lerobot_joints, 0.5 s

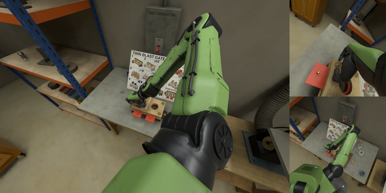R joints -50 116 132 -33 104, 391 -282 69, 0 0 -100, 97 25 0, 17, tips 16 25 107, 17 69 108, 6 44 72, -10 40 65. Torso joints 730. Base. Head -49 52. Camera 100 -57 619, 41 -47 -78, -75 -66 0
{"j1.pos": -49.7, "j2.pos": 115.8, "j3.pos": 132.4, "j4.pos": -32.6, "j5.pos": 104.5, "grip.pos": 18, "thumb_x.pos": 16.4, "thumb_y.pos": 24.5, "thumb_z.pos": 106.8, "index_x.pos": 16.9, "index_y.pos": 69.1, "index_z.pos": 108.0, "middle_x.pos": 6.1, "middle_y.pos": 43.7, "middle_z.pos": 72.3, "ring_x.pos": -9.7, "ring_y.pos": 40.1, "ring_z.pos": 64.8, "t1.pos": 730.5, "forward.pos": 0.0, "left.pos": 0.0, "turn_left.pos": 0.0, "pan.pos": -48.7, "tilt.pos": 51.6}

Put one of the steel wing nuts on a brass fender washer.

{"j1.pos": -49.7, "j2.pos": 116.1, "j3.pos": 132.6, "j4.pos": -32.8, "j5.pos": 104.7, "grip.pos": 18, "thumb_x.pos": 16.1, "thumb_y.pos": 25.1, "thumb_z.pos": 107.0, "index_x.pos": 16.9, "index_y.pos": 69.2, "index_z.pos": 108.0, "middle_x.pos": 6.1, "middle_y.pos": 43.5, "middle_z.pos": 73.5, "ring_x.pos": -9.8, "ring_y.pos": 40.4, "ring_z.pos": 66.0, "t1.pos": 744.9, "forward.pos": 0.0, "left.pos": 0.0, "turn_left.pos": 0.0, "pan.pos": -48.6, "tilt.pos": 51.6}
